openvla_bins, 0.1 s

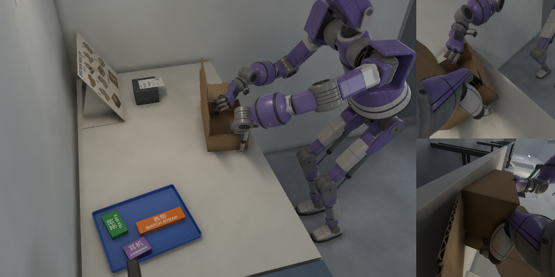R 18 -139 1746, -91 36 19, 10 64 -77, 0, tips 18 36 107, 20 50 108, 6 45 63, -10 43 56. L 133 30 1594, 1 83 56, 11 55 -82, 21, tips 15 -29 124, 21 -65 124, 4 -66 124, -12 -67 121. Base. Camera 1063, 0 -77 -64

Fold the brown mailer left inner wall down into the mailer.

128 128 128 128 128 128 0 128 128 128 128 128 128 128 128 128 128 128 128 128 128 128 128 128 128 77 128 128 128 128 127 128 128 128 128 128 128 129 128 128 128
